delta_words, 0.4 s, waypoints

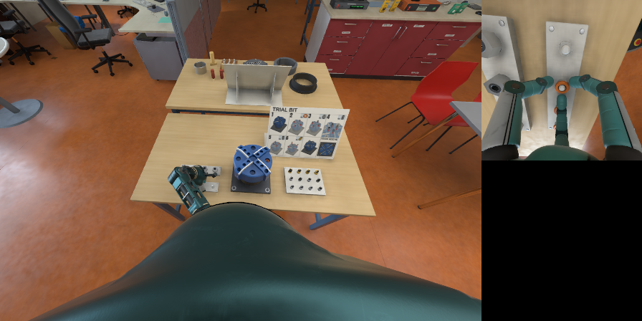R -217 820 351, 0 100 0, -49 0 -87, 31, tips 0 -24 152, 20 12 151, -20 12 151. Camera 846, 0 85 53, 100 0 0

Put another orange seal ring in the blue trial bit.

R right 0 open 2t500499500i501500502m499501501
